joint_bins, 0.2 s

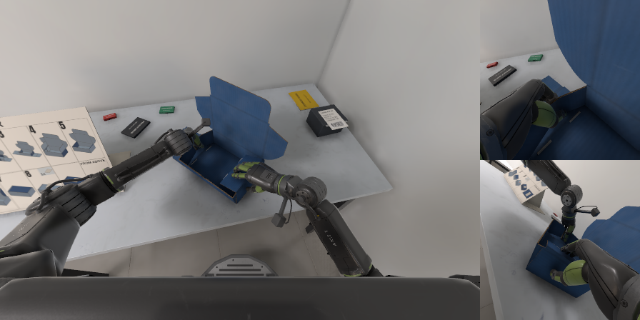R joints -3 19 -23 121 -139 54 154, 379 -26 856, 23 31 -92, 55 74 39, 54, tips 21 37 125, 20 105 124, 4 108 125, -12 107 122, -28 105 102. L joints 43 34 -62 89 16 -62 97, 584 163 824, 21 -33 -92, -85 -53 -1, 0, tips 15 -40 124, 21 -51 126, 3 -52 124, -12 -46 121, -27 -49 109. Torso joints 459. Base. Head 0 55. Camera 92 0 1417, 57 0 -82, 0 -100 0

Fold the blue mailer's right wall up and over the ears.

129 127 128 128 125 131 130 134 126 130 128 128 128 128 128 128 128 129 126 129 128 127 129 128 128 128 128 128 128 128 0 128 128 128 128 128 128 128 128 128 128 128 128 128 128 128 128 128 128 128 128 128
